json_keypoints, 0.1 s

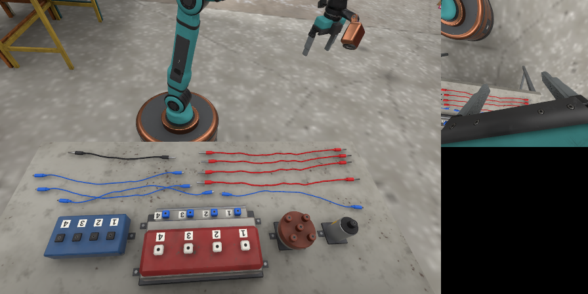R 522 466 306, 0 0 -100, 0 100 0, 110. Base. Camera 1061 -275 720, -50 32 -81, 44 89 8
{"arm": {"points": [522.1, 466.1, 425.6, 522.3, 401.0, 305.6, 522.3, 531.0, 305.6]}, "base": [0.0, 0.0, 0.000]}

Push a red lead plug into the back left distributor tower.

{"arm": {"points": [525.0, 467.0, 423.8, 524.9, 401.9, 303.9, 524.9, 531.9, 303.7]}, "base": [30.1, 14.7, 0.000]}
